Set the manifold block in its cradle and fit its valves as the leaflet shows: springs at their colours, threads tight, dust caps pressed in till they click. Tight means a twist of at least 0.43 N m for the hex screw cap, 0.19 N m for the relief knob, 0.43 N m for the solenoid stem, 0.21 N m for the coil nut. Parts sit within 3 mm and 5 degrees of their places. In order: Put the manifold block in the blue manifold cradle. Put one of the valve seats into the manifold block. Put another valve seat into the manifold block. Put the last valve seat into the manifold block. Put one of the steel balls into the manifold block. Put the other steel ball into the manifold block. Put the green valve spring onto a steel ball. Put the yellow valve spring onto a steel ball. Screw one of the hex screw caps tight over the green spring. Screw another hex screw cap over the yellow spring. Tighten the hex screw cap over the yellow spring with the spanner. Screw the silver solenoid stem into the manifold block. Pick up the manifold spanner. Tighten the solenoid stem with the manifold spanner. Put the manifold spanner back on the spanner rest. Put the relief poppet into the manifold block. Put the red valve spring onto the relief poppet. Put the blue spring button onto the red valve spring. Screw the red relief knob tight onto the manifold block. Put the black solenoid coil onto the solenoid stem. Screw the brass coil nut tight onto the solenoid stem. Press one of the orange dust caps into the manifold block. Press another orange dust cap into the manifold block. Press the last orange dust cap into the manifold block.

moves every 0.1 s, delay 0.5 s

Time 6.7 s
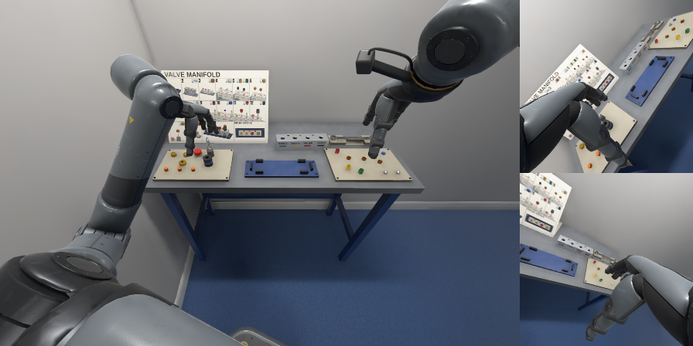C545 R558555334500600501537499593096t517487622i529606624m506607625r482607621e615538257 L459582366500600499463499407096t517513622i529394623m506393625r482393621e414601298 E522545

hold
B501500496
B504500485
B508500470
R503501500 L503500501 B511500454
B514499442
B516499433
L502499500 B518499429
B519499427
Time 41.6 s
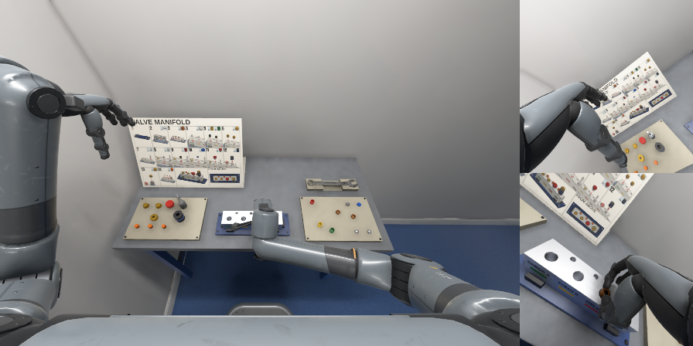C552 R499673333500600500500500600004t518531607i525558609m506545564r486542556e581613269 L411580342500600499500499400096t517513622i529394623m506393625r482393621e395599263 E500552

hold
Rt501507497i499492495
Rt501502499i500497498
Rt500499500i500501500
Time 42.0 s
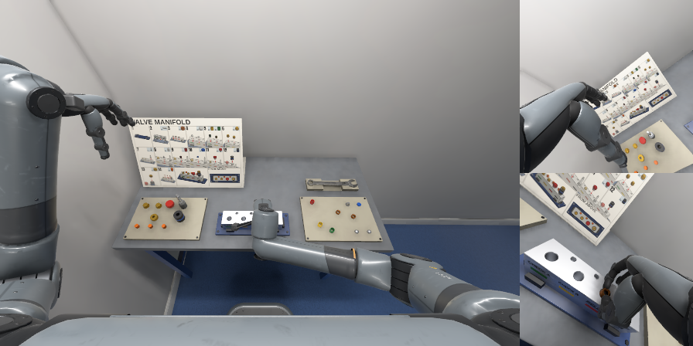C552 R499674333500600500500500600004t518531607i525558609m506545564r486542556e581613269 L411580342500600499500499400096t517513622i529394623m506393625r482393621e395599263 E500552

Rt500499500
Rt500498500i500502500
Rt500497500i500503500
Rt501494501i501508500m500500502r500499502
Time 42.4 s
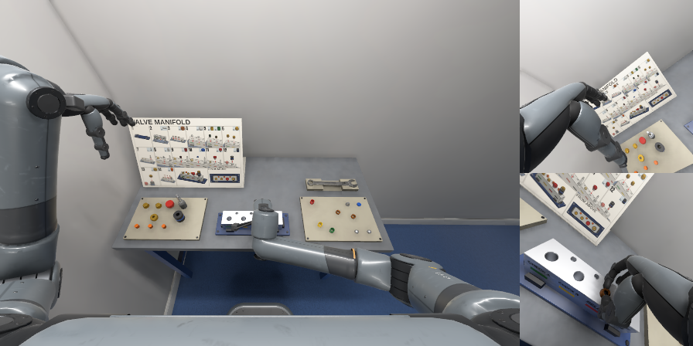C552 R499674333500600500500500600004t518531607i525558609m506545564r486542556e581613269 L411580342500600499500499400096t517513622i529394623m506393625r482393621e395599263 E500552

Rt500492501i501511501m500499505r500499505
Rt500493501i501510501m500498507r500499505
Rt500495500i501507500m500499507r500499506
Rt500501500i500502500m500500506r500499506
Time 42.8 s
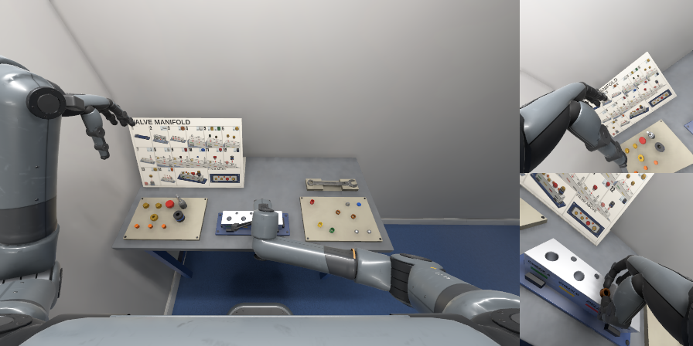C552 R499674333500600500500500600007t517529607i525559609m506545564r486542556e581613269 L411580342500600499500499400096t517513622i529394623m506393625r482393621e395599263 E500552

Rt500504499i500496499
Rt500508498i499492498m500500499r500500499
Rt500510498i499489497m500500497r500500497
Rm500500497
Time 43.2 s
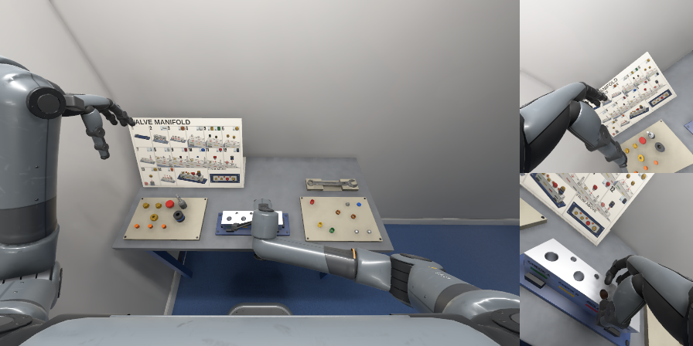C552 R499674333500600500500500600017t518522608i526568609m506544567r487541560e581613269 L411580342500600499500499400096t517513622i529394623m506393625r482393621e395599263 E500552

R500497500t500496501i501505502m500500503r500500503
R501494500
R505488501
R512484502t500498501
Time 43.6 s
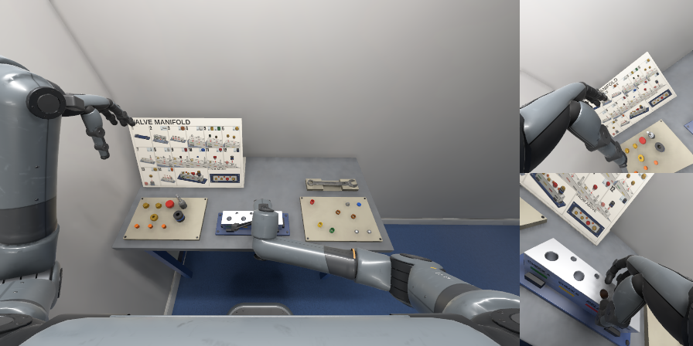C552 R499674333500600500500500600015t518524607i526567608m506543574r487540566e581613269 L411580342500600499500499400096t517513622i529394623m506393625r482393621e395599263 E500552

R527489504e524489497
R542496506e533485493
R552499508e537482489
R555500508e537480487
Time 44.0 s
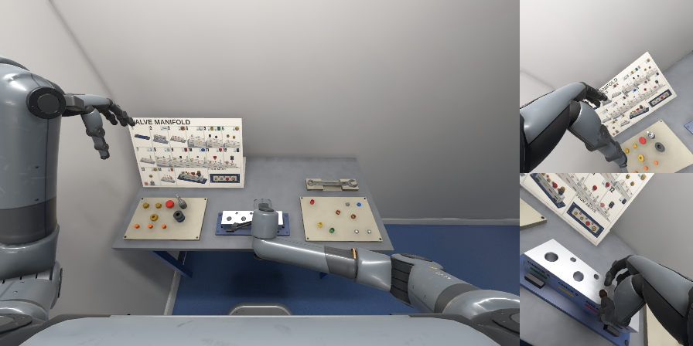C552 R499673333500600500500500600010t518527606i526565607m506543573r487540565e581613269 L411580342500600499500499400096t517513622i529394623m506393625r482393621e395599263 E500552

R555501509e535478486
R554503508e532478486
R554504509e529477487
R555505509
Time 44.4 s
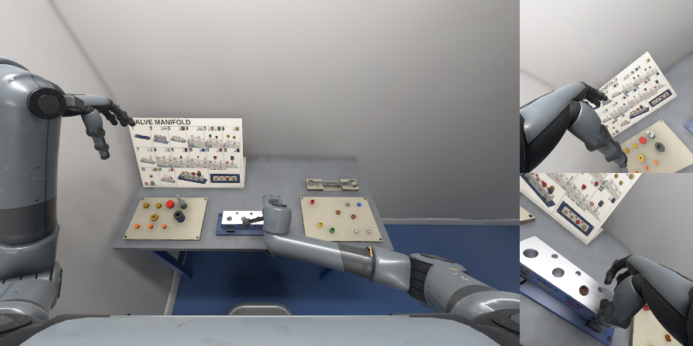C552 R508669335500600501500500600016t517524608i526569609m506543575r487540567e591609267 L411580342500600499500499400096t517513622i529394623m506393625r482393621e396599262 E500552

R555506508
R555506508
R555505509
R554506508e514478494
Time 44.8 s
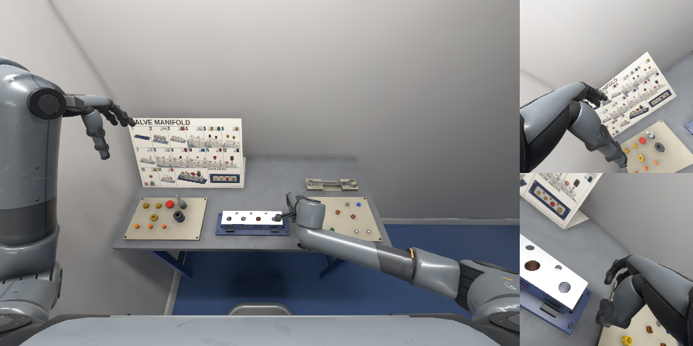C552 R531669338500600500500500600016t517524608i526569609m506543575r487540567e605600261 L411580342500600499500499400096t517513622i529394623m506393625r482393621e395599262 E500552

R552506508
R547506508
R533511505
R518515502
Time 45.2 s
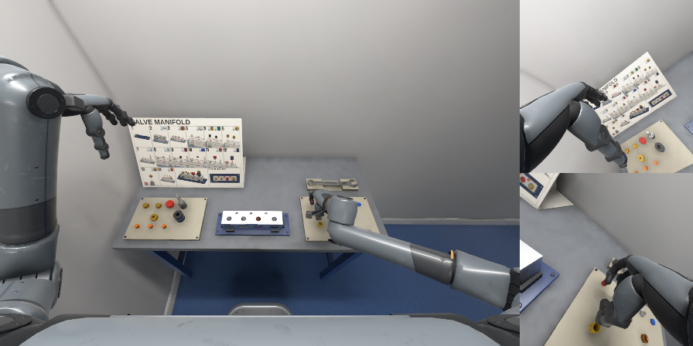C552 R554671342500600500499500600016t517524608i526569609m506543575r487540567e615590256 L411580342500600499500499400096t517513622i529394623m506393625r482393621e395599263 E500552

R507511500
hold
hold
R499500500
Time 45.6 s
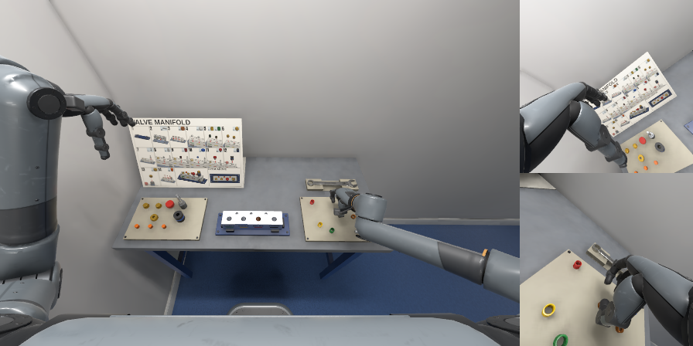C552 R579674346500600500499500600016t517524608i526569609m506543575r487540567e620582253 L411580342500600499500499400096t517513622i529394623m506393625r482393621e395599262 E500552

hold
hold
R500506500t500502500i500498501
R499512500t500503499i500498499m500500499r500500499
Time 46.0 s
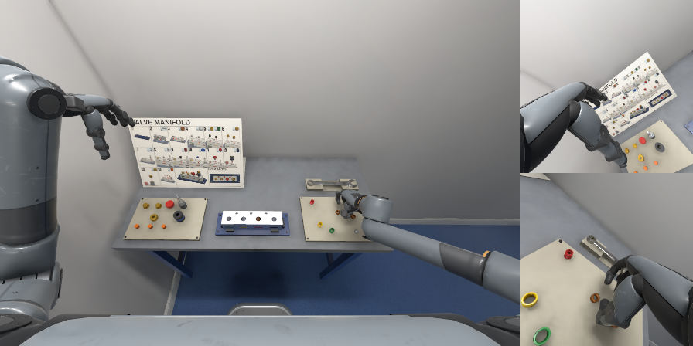C552 R584678347500600500499500600016t517524608i526569609m506543575r487540567e619584253 L411580342500600499500499400096t517513622i529394623m506393625r482393621e395599262 E500552

R498516499t500502500i500499500m500501500
R499515499t500503499i500497499m500500499
R500512499t500500501i500500501m500500501
R500509500t500499500r500500501
